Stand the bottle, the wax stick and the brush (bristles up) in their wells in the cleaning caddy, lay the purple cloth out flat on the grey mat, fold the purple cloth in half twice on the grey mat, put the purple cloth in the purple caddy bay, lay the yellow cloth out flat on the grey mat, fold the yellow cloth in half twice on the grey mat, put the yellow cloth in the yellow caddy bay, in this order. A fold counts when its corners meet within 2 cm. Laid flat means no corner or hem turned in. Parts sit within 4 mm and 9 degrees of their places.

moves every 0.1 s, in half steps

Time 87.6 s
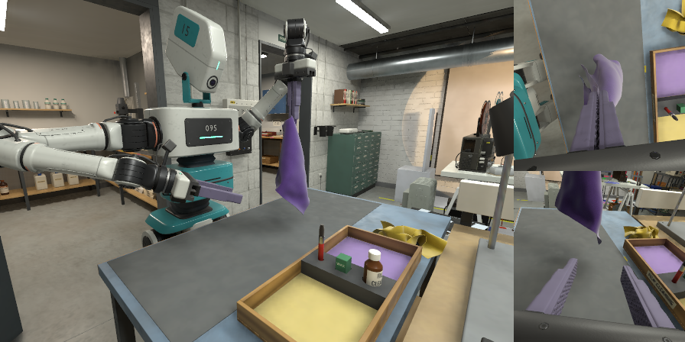C512 R486551417584534541544500410064e356512386 L532499460500600500572500431002e539455532

hold
hold
hold
hold
hold
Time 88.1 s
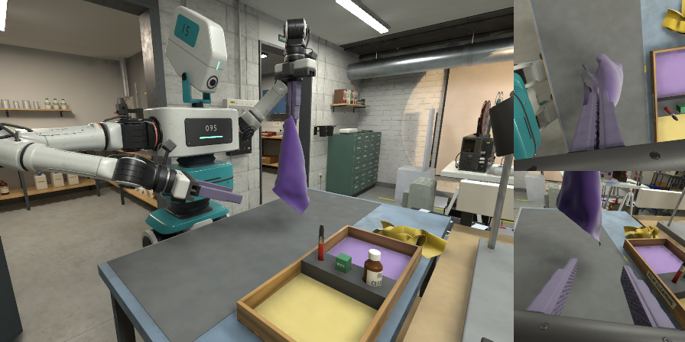C512 R486551417584534541544500410064e356512386 L532499460500600500572500431002e539455532

hold
hold
hold
hold
hold
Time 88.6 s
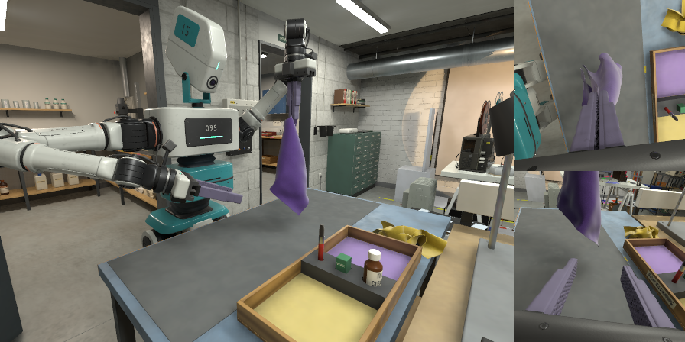C512 R486551417584534541544500410064e356512386 L532499460500600500572500431002e539455532

hold
hold
hold
hold
hold
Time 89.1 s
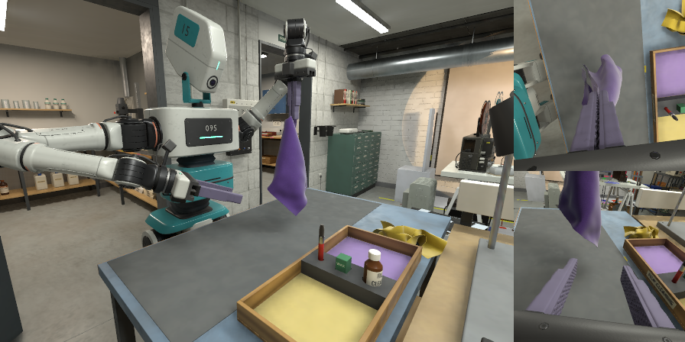C512 R486551417584534541544500410064e356512386 L532499460500600500572500431002e539455532

hold
hold
hold
hold
R498500499 L497500500500498500500
R497500497 L494500498500492500500
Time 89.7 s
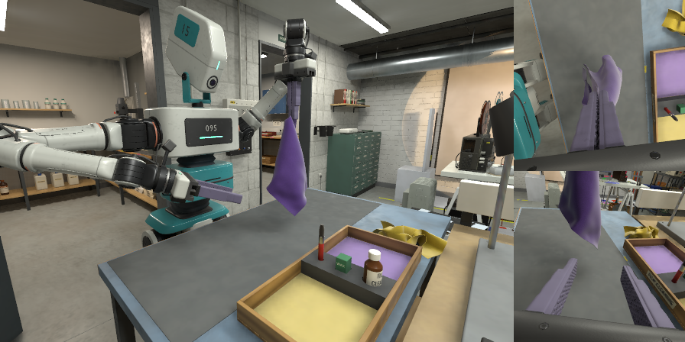C512 R486551417584534541544500410064e356512386 L532499460500600500573500431002e539455532

R495502496501500498500 L490500497500486500500
R491502495 L485502496500480500500
R488502493501500498500 L482504493500472500500e486486499
R486500491501500496500 L478502492500468500500
R488502490 L476502491500468500500
